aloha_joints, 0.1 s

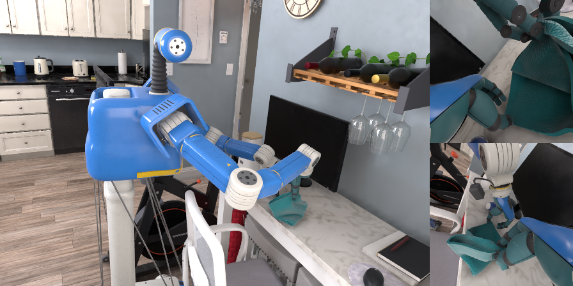R joints 33 65 -29 98 89 -70 -32, 554 -286 1040, -5 -7 -100, 51 85 -9, 2, tips 14 36 125, 20 52 126, 4 53 126. L joints 53 1 -54 73 12 -76 58, 591 -161 956, 3 -1 -100, -98 19 -3, 33, tips 15 -23 124, 21 -70 125, 4 -71 125. Torso joints 730. Base. Camera -121 -1244 1654, 30 89 -35, 95 -30 6
[0.929, 0.020, -0.951, 1.273, 0.215, -1.329, 1.006, 0.34, 0.015, -0.023, 0.124, 0.021, -0.070, 0.125, 0.004, -0.071, 0.125, 0.582, 1.143, -0.500, 1.711, 1.555, -1.217, -0.559, 0.02, 0.014, 0.036, 0.125, 0.020, 0.052, 0.126, 0.004, 0.053, 0.126, 0.730, 0.000, 0.000, 0.000]

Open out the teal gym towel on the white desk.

[0.908, 0.012, -0.965, 1.240, 0.193, -1.285, 1.015, 0.34, 0.015, -0.023, 0.124, 0.021, -0.070, 0.125, 0.004, -0.071, 0.125, 0.582, 1.142, -0.500, 1.711, 1.555, -1.216, -0.558, 0.00, 0.019, 0.070, 0.110, 0.019, 0.030, 0.116, 0.005, 0.041, 0.120, 0.730, 0.000, 0.000, 0.000]
